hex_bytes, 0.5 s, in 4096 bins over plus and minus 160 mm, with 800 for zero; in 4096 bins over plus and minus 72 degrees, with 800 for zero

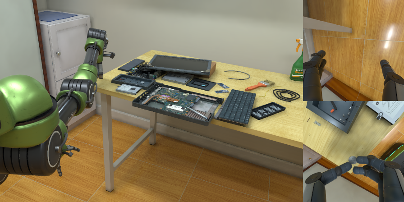R -246 524 1291, -2 100 7, 23 7 -97, 5, tips 0 -12 129, 12 14 132, -12 5 128. L -404 956 1176, 23 88 42, -41 48 -78, 126, tips 0 75 145, 12 -74 147, -12 -74 147. Camera 1314, 1 45 89, 100 -3 0

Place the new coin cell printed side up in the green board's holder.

CB6A717808078128EFFFF800800800800800800800800800800800800800800800000800800800800800800800800800
